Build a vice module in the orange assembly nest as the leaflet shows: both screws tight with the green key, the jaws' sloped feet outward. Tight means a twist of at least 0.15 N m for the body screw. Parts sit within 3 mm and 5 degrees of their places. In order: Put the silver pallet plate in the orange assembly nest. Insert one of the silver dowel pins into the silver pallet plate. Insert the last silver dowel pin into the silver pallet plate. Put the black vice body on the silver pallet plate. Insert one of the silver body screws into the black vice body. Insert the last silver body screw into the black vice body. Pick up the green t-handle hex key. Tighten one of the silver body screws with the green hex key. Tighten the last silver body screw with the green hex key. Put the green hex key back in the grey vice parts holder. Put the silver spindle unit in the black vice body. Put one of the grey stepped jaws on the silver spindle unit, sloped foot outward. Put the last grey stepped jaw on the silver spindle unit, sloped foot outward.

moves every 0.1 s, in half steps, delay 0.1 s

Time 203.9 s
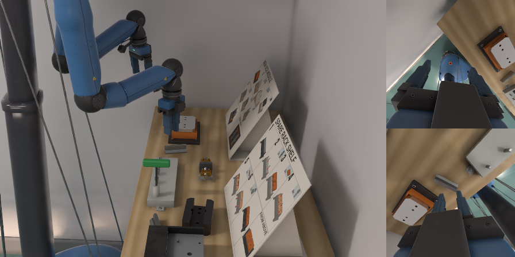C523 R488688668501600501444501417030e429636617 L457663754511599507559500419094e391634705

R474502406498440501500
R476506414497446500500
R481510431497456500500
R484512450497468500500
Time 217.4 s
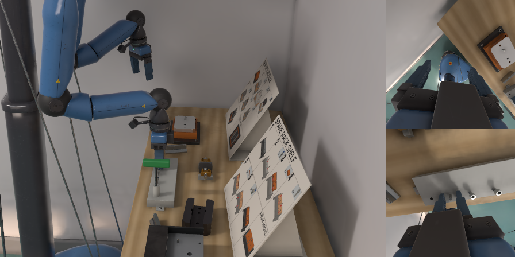C523 R481700630500600500498500400013e405635605 L457663754511599507559500419094e391634705

hold
hold
hold
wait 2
R500488500
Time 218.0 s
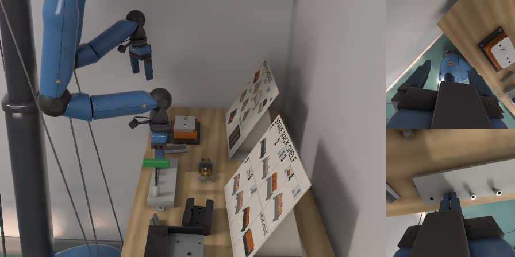C523 R481700630500600500498500400007e405635605 L457663754511599507559500419094e391634705

R500476500
R500468500
R502462506
R508464529
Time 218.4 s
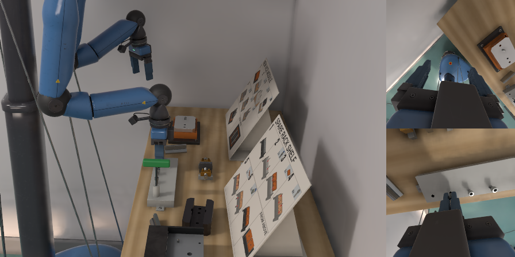C523 R481696630500600500498500400007e405635605 L457663754511599507559500419094e391634705

R515472556
R522480580
R527486598
R527492605
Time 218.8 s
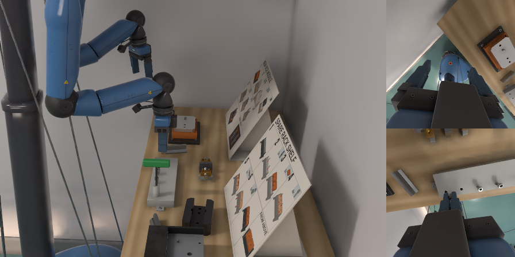C523 R484689641500600499498499400007e412636606 L456663754511599508559500419094e391634705

R528494607
R528492607
R527492605
R527494605
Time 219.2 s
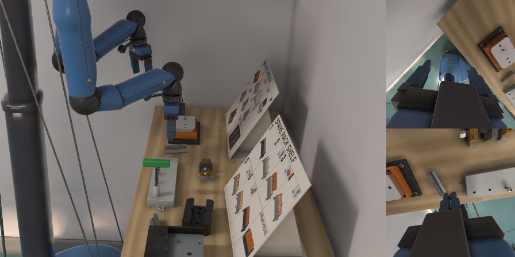C523 R491688667500600499498499400007e431636619 L457663754511599508559500419094e391634705

R527494605
R528494607
R527494605
R524498593
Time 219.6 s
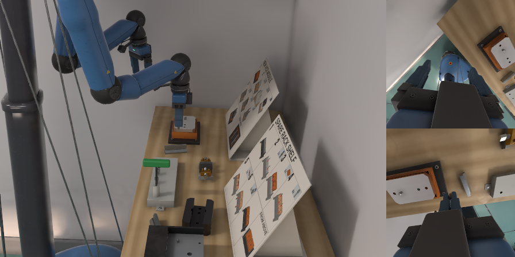C523 R496687688500600499498499400007e441632631 L457663754511599508559500419094e390634705

R521504578502502499500
R515508556
R510512532
R504510512
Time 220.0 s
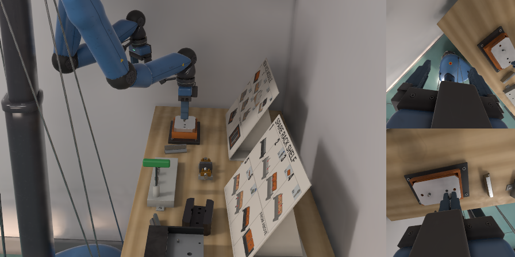C523 R501688706500600499497499400007e450625645 L457663754511599507559500419094e390634705

R501506502
hold
R500500500
hold
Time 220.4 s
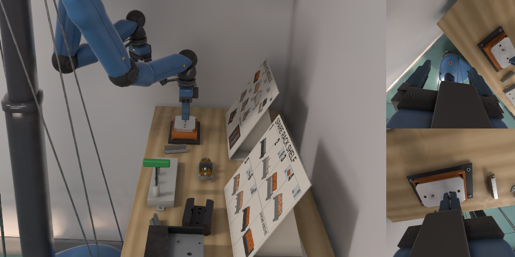C523 R501689707500600500497500400007e450624646 L457663754511599507559500419094e391634705

hold
hold
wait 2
R500500500
R500504500501500502500
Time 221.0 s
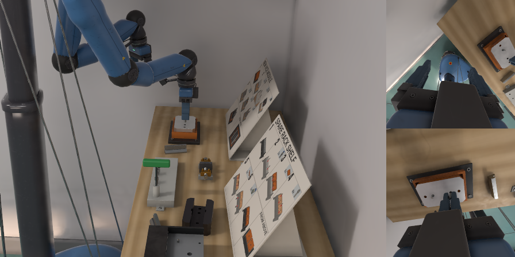C523 R501689707500600500497500400007e450624646 L457663754511599507559500419094e391634705

R500508500
R500510500
R500510500
R499510498
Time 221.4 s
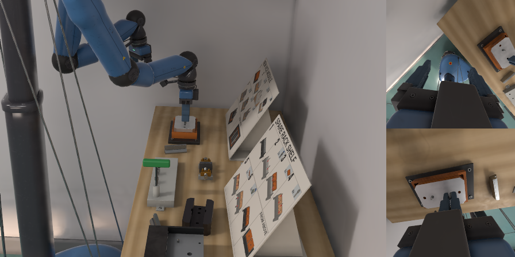C523 R501691707500600500497500400007e450624646 L457663754511599507559500419094e391634705

R497510500
R498510501
R500512500
R500510500
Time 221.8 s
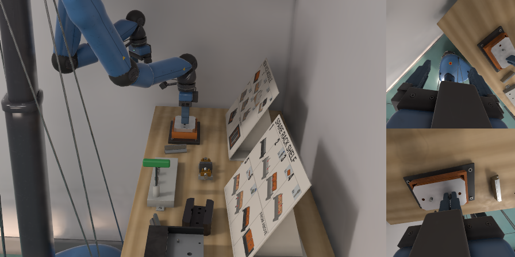C523 R501694707500600500497500400007e450624646 L456663754511599507559500419094e391634705

R500508500
R500506500
hold
hold
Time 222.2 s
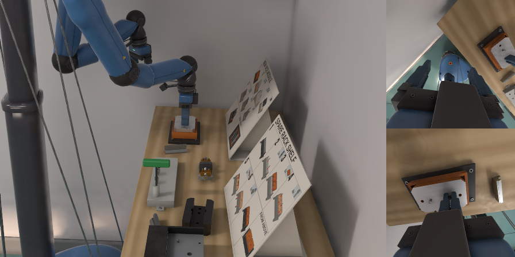C523 R501695707500600500497500400007e451624646 L457663754511599507559500419094e391634705

R500502500500500500517
hold
hold
hold
hold
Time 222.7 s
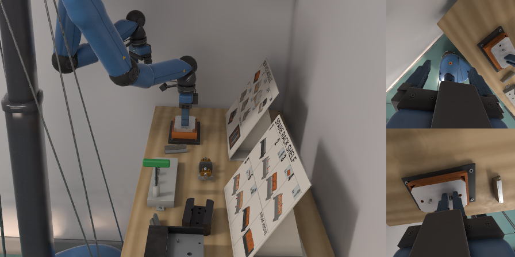C523 R501695707500600500497500400024e451624646 L457663754511599507559500419094e391634705

hold
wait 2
R500484500
R502468496500498500540
R503458481500494500540
